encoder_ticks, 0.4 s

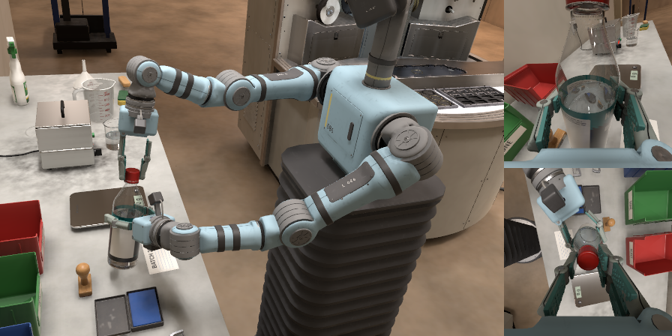R joints 85 -12 29 9 -102 110, 593 -58 273, 17 20 -96, 98 -11 15, 32. L joints 48 -7 43 65 -58 87, 619 -43 153, 46 -84 -28, -88 -40 -24, 68. Torso joints 431. Camera 676 873 870, -32 -79 -53, -94 32 9
3016,1912,2381,2146,887,3302,32,2592,1967,2532,2791,1389,3037,68,431

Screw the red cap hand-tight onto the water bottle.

3012,1911,2383,2144,888,3320,88,2572,1962,2569,2779,1405,3054,63,431
